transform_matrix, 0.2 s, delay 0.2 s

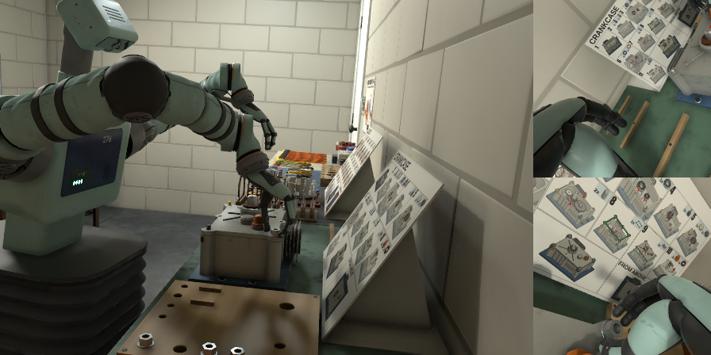R 528 -10 978, 0 -1 -100, 95 -31 0, 27, tips 13 20 104, 18 60 105, 3 59 105. L 365 361 1093, 0 0 -100, -98 19 -1, 66, tips 13 0 105, 20 -79 106, 5 -78 105. Camera 742 -872 1241, -26 95 -18, 96 28 6
right matrix: 0.314 0.949 -0.001 0.528 0.949 -0.314 -0.008 -0.010 -0.008 0.001 -1.000 0.978; gripper: 0.027; thumb: 0.013 0.020 0.104; index: 0.018 0.060 0.105; middle: 0.003 0.059 0.105
left matrix: -0.194 -0.981 0.005 0.365 -0.981 0.194 -0.002 0.361 0.001 -0.005 -1.000 1.093; gripper: 0.066; thumb: 0.013 0.000 0.105; index: 0.020 -0.079 0.106; middle: 0.005 -0.078 0.105

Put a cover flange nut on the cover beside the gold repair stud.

right matrix: 0.265 0.964 -0.004 0.523 0.964 -0.265 -0.002 -0.025 -0.003 -0.003 -1.000 0.992; thumb: 0.012 0.020 0.104; index: 0.018 0.059 0.105
left middle: 0.006 -0.079 0.105
